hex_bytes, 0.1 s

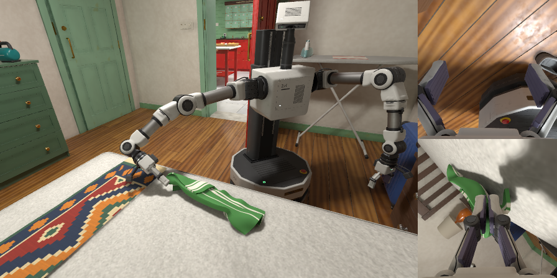R -196 557 723, 74 51 -45, -15 76 63, 3. L 835 715 865, 0 100 0, -94 0 -33, 96. Camera 1122, -1 45 89, 100 3 0

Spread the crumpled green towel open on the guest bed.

800800800800800800FFF800800800800800800000
